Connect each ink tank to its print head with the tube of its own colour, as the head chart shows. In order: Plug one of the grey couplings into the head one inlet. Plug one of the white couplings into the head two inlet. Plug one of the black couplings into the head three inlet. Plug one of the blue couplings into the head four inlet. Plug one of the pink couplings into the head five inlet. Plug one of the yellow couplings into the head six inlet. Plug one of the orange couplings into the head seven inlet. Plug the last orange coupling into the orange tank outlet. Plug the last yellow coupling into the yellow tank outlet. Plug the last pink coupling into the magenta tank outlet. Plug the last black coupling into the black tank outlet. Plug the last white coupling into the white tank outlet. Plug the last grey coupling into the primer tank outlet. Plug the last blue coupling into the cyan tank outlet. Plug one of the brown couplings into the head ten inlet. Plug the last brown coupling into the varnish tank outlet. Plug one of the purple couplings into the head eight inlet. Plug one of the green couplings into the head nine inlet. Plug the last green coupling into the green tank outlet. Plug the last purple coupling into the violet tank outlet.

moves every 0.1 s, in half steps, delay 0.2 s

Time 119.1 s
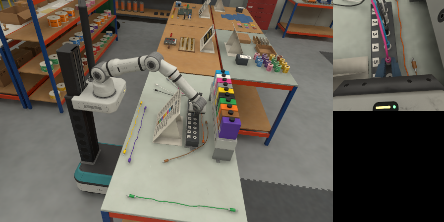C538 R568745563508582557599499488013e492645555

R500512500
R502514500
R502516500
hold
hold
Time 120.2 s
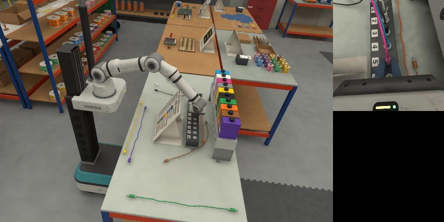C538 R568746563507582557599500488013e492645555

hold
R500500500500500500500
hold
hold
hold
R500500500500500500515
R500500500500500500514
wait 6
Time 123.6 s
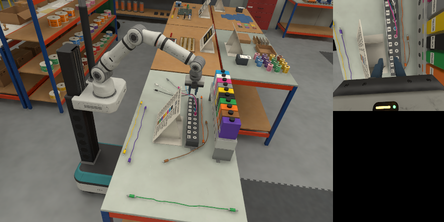C538 R550686539503598517599499488027e464606562

R444458444476500504500
R440472446476500502500
R436492448476500502500
R432516452476500504500
R430532454478500504500
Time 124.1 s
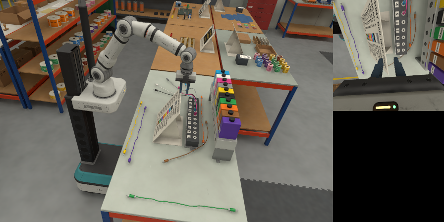C538 R533678524501600495599499488027e451597564

R428540454478500502500
R426540455476500502500
R426540457476500504500
R428540458478500504500
R428542456478500502500
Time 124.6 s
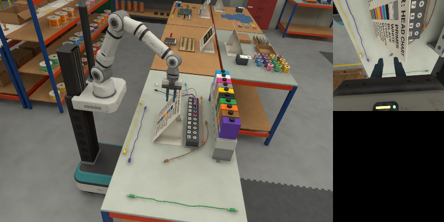C538 R514688512498597474599499488027e440592567

R428540454478500502500
R428540456478500502500
R428540456478500502500
R428540456476500504500
R426542457476500504500
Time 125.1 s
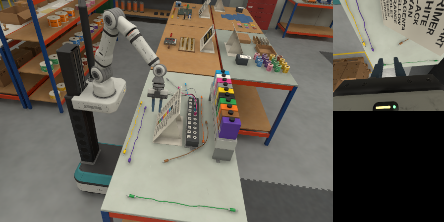C538 R494699500496589456599499488027e434590566

R428542456478500502500
R430540458478500502500
R434542460478500502500
R438550464478500502500
R446560470480502502500
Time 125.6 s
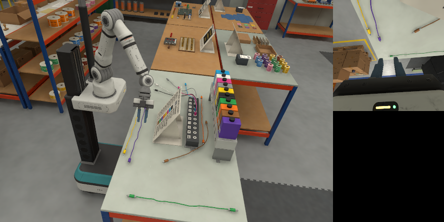C538 R474711489494578438599499489027e434591562

R454566474482500502500
R460572480484500502500
R462576484484500502500
R462580484484500502500
R464580484484500502500
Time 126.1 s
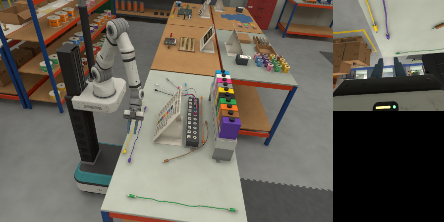C538 R461729483492567427599500489027e445601546

R468574486486500500500
R472562488488500500500
R480542492490500500500
R488526496
R494512500
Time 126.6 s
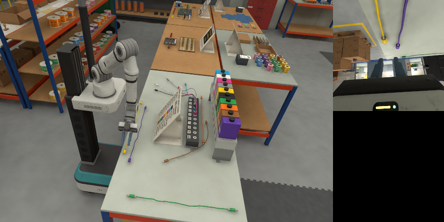C538 R453747480491558419599499489027e457620529

hold
hold
hold
R500504500
R498510500498500502500
R498518500
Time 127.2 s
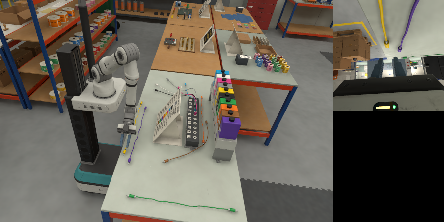C538 R452749480491558419599499489027e458622527

R498524500
R498526500
R498528500500502500500
R498528500
R500526500
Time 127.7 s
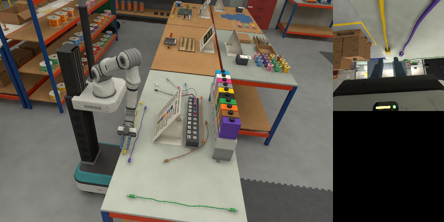C538 R452755479490557418599500488027e461629524

R500520500
R500514500
R500506500
hold
hold
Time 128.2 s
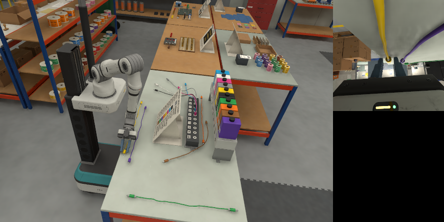C538 R452760479490557418599500488027e463634522

R500500500500500500473
hold
hold
hold
hold
hold
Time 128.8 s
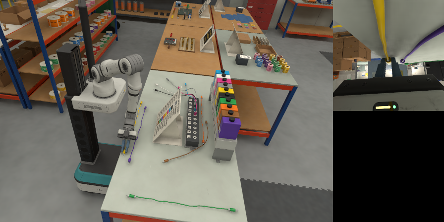C538 R452760479490557418599500488013e463634522

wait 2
R502484502
R504464506
R508438510
R512418516
R518406524502498500500
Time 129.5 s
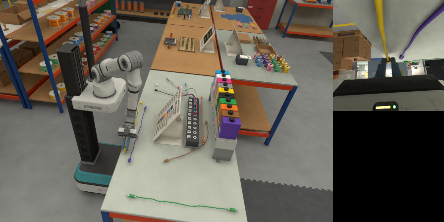C538 R453753481490557418599500488013e461626526

R524406536504498500500
R530410548506498500500
R534414556508498500500
R532416560508500500500
R532418560508500500500
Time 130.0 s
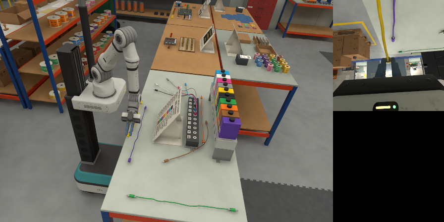C538 R460728491492560421599500490013e450602550

R534418560510498500500
R534418560510498500500
R532418560510498500500
R532418558508498500500
R530420562508498500500
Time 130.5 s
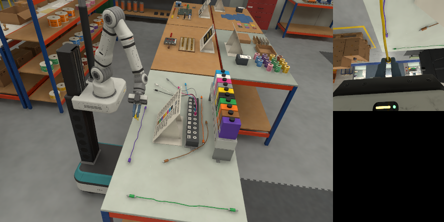C538 R469706508493567426600501492013e430587573

R524422568508496500500
R521426574510494500500
R515430580510492500500
R513432586508492502500
R511434588508490502500
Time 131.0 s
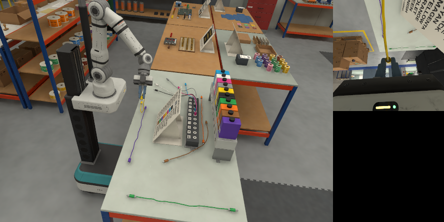C538 R476685527498572431600500497013e408583585

R513436586508490502500
R511436586508492502500
R513436586508490502500
R513436588508490500500
R511436588508492500500
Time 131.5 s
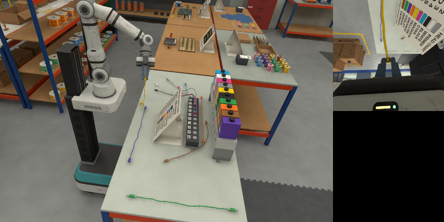C538 R479668551504577436600501507013e393584585

R511436588508490502500
R513436588508490502500
R511436588508490502500
R513442586508490502500
R515452582508490502500
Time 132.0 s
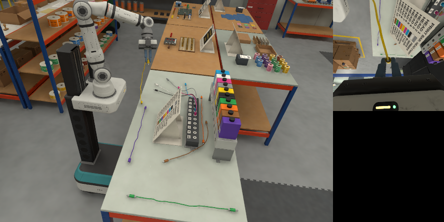C538 R482650575510581443599500517013e390584581

R521466578506488502500
R524478572504488502500
R524488568502486502500
R524492566502486502500
R524492566504486502500
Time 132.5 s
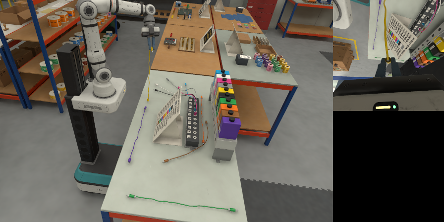C538 R488642596515584448596500528013e398584582

R524492566504486502500
R524492564504486502500
R524492564504484500500
R524492564504484500500
R522492564504486502500
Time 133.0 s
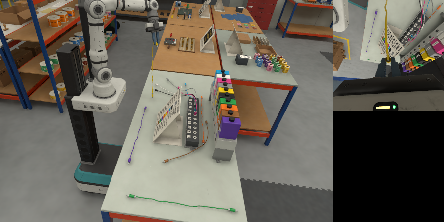C538 R495640614521586453591501541013e407583588

R524494566504486502500
R524494562504484500500
R526500546504486502500
R526508524506490504500
R532520496508496504500
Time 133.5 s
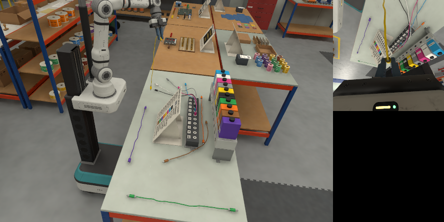C538 R501638630525588459585501553013e415584595

R534528474510498504500
R536532462510498506500
R536534458508500506500
R540536456508502506500
R542536452510504506500
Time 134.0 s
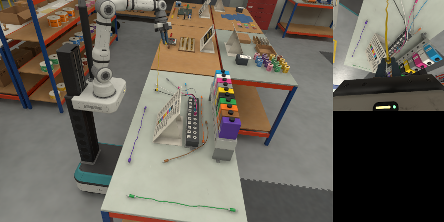C538 R511646623522592467583500555013e419585595

R550536444514506506500
R556536438516510506500
R562538432518514508500
R566538430518516508500
R568536428520518508500
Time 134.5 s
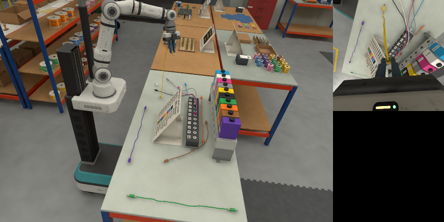C538 R524656608513597479588499548013e429587593

R566536430520518508500
R566536428518516508500
R568536430518516508500
R568536430520518508500
R566540432520518506500
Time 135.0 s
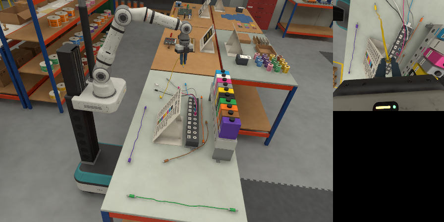C538 R542666588503600496594499534013e449594587

R558548436520518506500
R550558440522520504500
R540566446524520504500
R532572448524522502500
R530578450526524500500
